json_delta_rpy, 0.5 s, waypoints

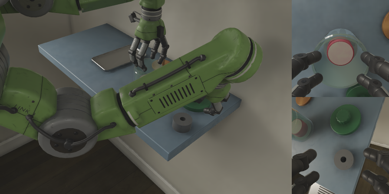R 480 -281 1000, 38 43 -82, 32 -89 -32, 65, tips 18 -41 146, 18 40 146, -18 40 146, -18 -41 146. L 542 -46 968, 0 0 -100, 100 -4 0, 54, tips 19 36 147, 18 -34 146, -18 -34 146, -18 33 147. Base. Camera -22 -571 1446, 57 53 -63, 71 -70 4

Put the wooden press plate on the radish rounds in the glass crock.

{"right": {"position": {"x": -0.1, "y": -0.1, "z": 0.0}, "rotation": {"roll": -0.1, "pitch": 0.0, "yaw": 0.0}, "thumb": {"thumb_x": 0.0, "thumb_y": -0.9, "thumb_z": -0.3}, "index": {"index_x": 0.0, "index_y": -0.2, "index_z": 0.2}, "middle": {"middle_x": 0.0, "middle_y": -0.2, "middle_z": 0.2}, "ring": {"ring_x": 0.0, "ring_y": 0.2, "ring_z": 0.2}}, "left": {"position": {"x": 4.3, "y": 0.5, "z": 8.1}, "rotation": {"roll": 0.4, "pitch": -1.4, "yaw": -2.5}, "grip": 0.52, "thumb": {"thumb_x": 0.0, "thumb_y": 5.0, "thumb_z": 0.0}, "index": {"index_x": 0.0, "index_y": -6.5, "index_z": -0.1}, "middle": {"middle_x": 0.0, "middle_y": -6.5, "middle_z": -0.1}, "ring": {"ring_x": 0.0, "ring_y": 7.5, "ring_z": -0.1}}, "base": {"forward": 0.1, "left": 0.0, "turn_left": 0.0}}
